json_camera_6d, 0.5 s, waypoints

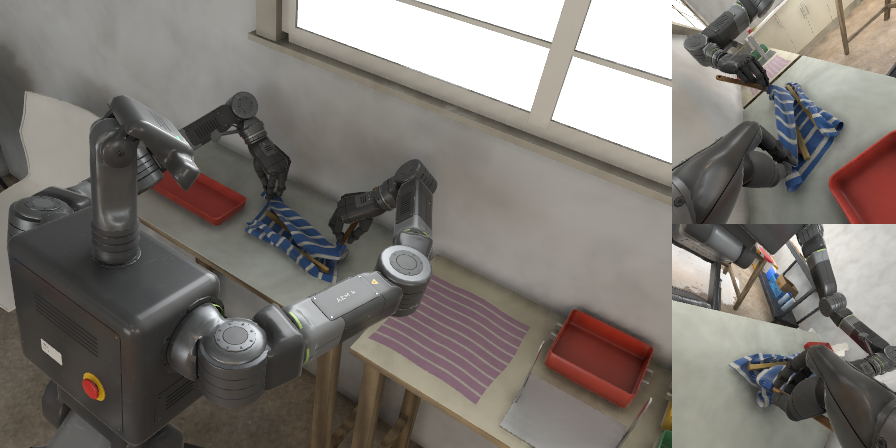R 20 32 1383, -24 63 74, -97 -12 -22, 4, tips 16 35 124, 23 53 125, 1 53 125, -10 43 56, -22 41 51. L -166 -78 1530, -2 79 61, -75 -41 51, 0, tips 13 -45 124, 25 -51 126, 7 -55 127, -10 -43 56, -22 -42 51. Base. Camera 1757, 7 -77 -64
{"right": {"position": [0.020, 0.032, 1.383], "rotation": [0.052, 0.766, -0.641, -0.969, -0.117, -0.218], "gripper": 0.004, "thumb": [0.016, 0.035, 0.124], "index": [0.023, 0.053, 0.125], "middle": [0.001, 0.053, 0.125], "ring": [-0.010, 0.043, 0.056], "little": [-0.022, 0.041, 0.051]}, "left": {"position": [-0.166, -0.078, 1.530], "rotation": [-0.657, 0.450, -0.605, -0.754, -0.408, 0.515], "gripper": 0.000, "thumb": [0.013, -0.045, 0.124], "index": [0.025, -0.051, 0.126], "middle": [0.007, -0.055, 0.127], "ring": [-0.010, -0.043, 0.056], "little": [-0.022, -0.042, 0.051]}, "base": [0.000, 0.000, 0.000]}

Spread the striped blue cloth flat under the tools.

{"right": {"position": [0.026, 0.037, 1.385], "rotation": [0.020, 0.736, -0.676, -0.987, -0.092, -0.130], "gripper": 0.000, "thumb": [0.019, 0.073, 0.104], "index": [0.018, 0.032, 0.114], "middle": [0.005, 0.039, 0.118], "ring": [-0.011, 0.044, 0.055], "little": [-0.021, 0.041, 0.051]}, "left": {"position": [-0.162, -0.076, 1.528], "rotation": [-0.650, 0.456, -0.608, -0.760, -0.410, 0.505], "gripper": 0.000, "thumb": [0.020, -0.083, 0.101], "index": [0.017, -0.028, 0.114], "middle": [0.004, -0.030, 0.112], "ring": [-0.010, -0.042, 0.056], "little": [-0.022, -0.042, 0.051]}, "base": [0.000, 0.000, 0.000]}
